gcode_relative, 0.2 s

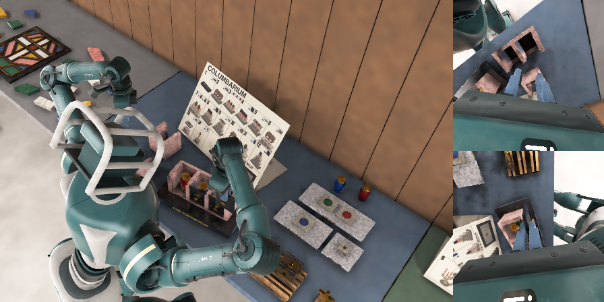R 325 -133 212, 0 -1 -100, -94 -34 0, 5. L 216 304 221, 0 0 -100, 49 87 0, 31. Base. Camera -144 -752 1308, 39 53 -75, 83 -56 4

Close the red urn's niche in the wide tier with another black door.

T1 G91 G1 X-9.5 Y32.3 Z0.3 A0.1 B-0.3 C1.3 S0.2
